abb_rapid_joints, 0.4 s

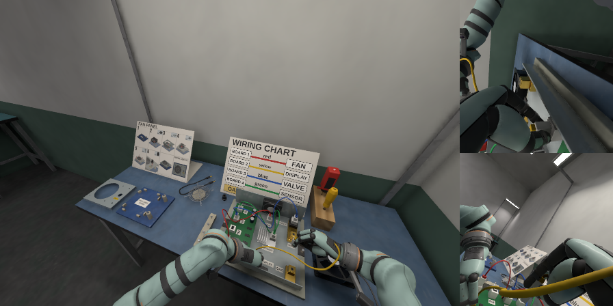R joints -9 19 11 121 118 -77 -28, 352 -183 163, 24 72 -65, 52 47 71, 0, tips -4 38 99, 16 35 101, 5 38 53. L joints 23 14 -46 106 58 -69 -44, 364 -74 48, 49 -22 -84, 31 95 -6, 1, tips 11 -30 104, 13 -49 105, 5 -38 53. Torso joints 296. Base. Camera 120 2 644, 83 3 -56, 3 -100 0
T_ROB_R: MoveAbsJ [-8.6,18.7,10.8,121.0,117.6,-76.8,-28.3], vmax, fine, tool0;
T_ROB_R: g_MoveTo 0.0;
T_ROB_R: Set_thumb [-4.0,38.2,99.4];
T_ROB_R: Set_index [15.8,34.9,101.0];
T_ROB_R: Set_middle [5.3,37.6,52.7];
T_ROB_L: MoveAbsJ [23.4,14.5,-46.2,106.4,58.4,-68.8,-43.7], vmax, fine, tool0;
T_ROB_L: g_MoveTo 1.0;
T_ROB_L: Set_thumb [11.2,-29.9,103.9];
T_ROB_L: Set_index [13.2,-49.4,105.2];
T_ROB_L: Set_middle [5.5,-37.7,53.0];
Set_torso [296.4];
Set_base [0.0,0.0,0.0];

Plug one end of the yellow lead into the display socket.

T_ROB_R: Set_thumb [14.6,57.3,92.4];
T_ROB_R: Set_index [18.6,21.8,92.6];
T_ROB_R: Set_middle [5.3,37.5,52.6];
T_ROB_L: MoveAbsJ [23.4,14.4,-46.2,106.1,58.3,-68.6,-43.9], vmax, fine, tool0;
T_ROB_L: g_MoveTo 5.5;
T_ROB_L: Set_thumb [11.0,-26.7,104.0];
T_ROB_L: Set_index [13.1,-52.3,105.4];
Set_base [0.1,0.1,0.0];
